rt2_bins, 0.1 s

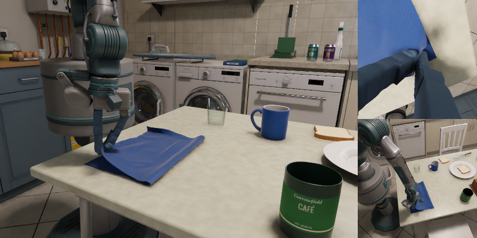R 382 -315 39, -7 -7 -100, -68 -73 10, 2. Camera 852 -750 294, -49 83 -28, 86 51 1

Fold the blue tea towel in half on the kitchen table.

0 127 127 125 128 128 128 255
